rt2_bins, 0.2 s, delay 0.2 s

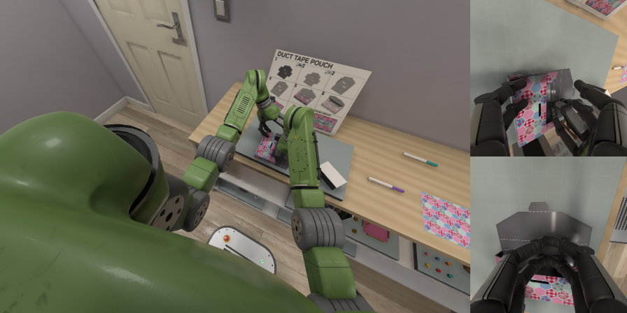R 536 40 37, 16 2 -99, -98 -8 -16, 0, tips 19 -4 146, 18 5 145, -18 2 145, -18 -7 146. L 603 103 79, 4 -52 -85, 5 -85 52, 74, tips 19 48 147, 18 -43 146, -18 -42 146, -18 48 147. Base. Camera 89 34 645, 46 26 -85, 49 -87 0

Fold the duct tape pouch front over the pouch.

0 128 128 128 128 128 128 255 128 128 128 128 128 128 128 128 128 128 128 128 128 128 128 128 128 128 79 128 128 128 128 125 128 128 126 128 128 128 128 128 128 128
